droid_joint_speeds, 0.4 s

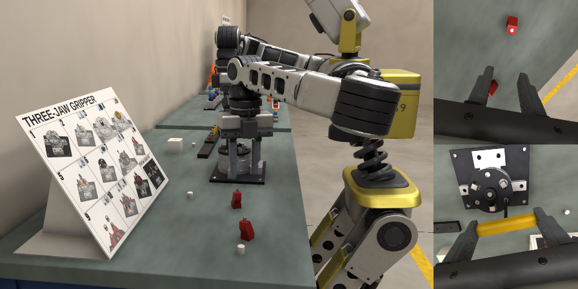R joints 105 12 -84 99 -74 97 -100, 361 19 1043, 0 -1 -100, -14 99 -1, 79. L joints 116 82 -104 134 -79 96 -20, 295 300 980, 0 0 -100, -95 -30 0, 36. Torso joints 381. Base. Camera 242 1135 1257, 13 -96 -26, -99 -13 0

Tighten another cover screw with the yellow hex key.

[0.06, 0.01, -0.06, 0.01, 0.05, -0.05, 0.25, 0.38, 0.00, 0.00, 0.00, 0.00, 0.00, 0.00, 0.00, 0.67, -0.001, 0.000, 0.000, 0.000]
